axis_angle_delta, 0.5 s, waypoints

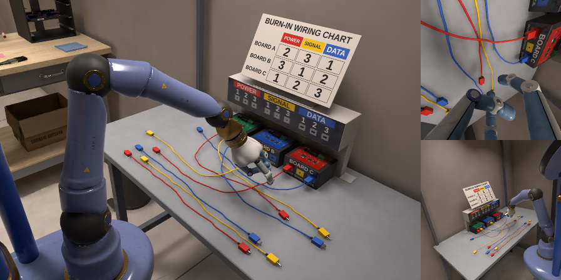R 527 -159 955, 42 -38 -83, 60 -57 56, 33, tips 0 29 102, 20 12 146, -20 11 146. Base. Camera -133 -618 1569, 59 61 -53, 73 -68 3

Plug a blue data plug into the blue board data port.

position: -9.8 -4.9 -1.8; rotation: 0.03 0.03 -1.00 34.4; gripper: 3.3; thumb: 0.0 0.0 -0.1; index: 0.0 0.0 0.0; middle: 0.0 0.0 0.0
base: 0.0 0.0 0.0
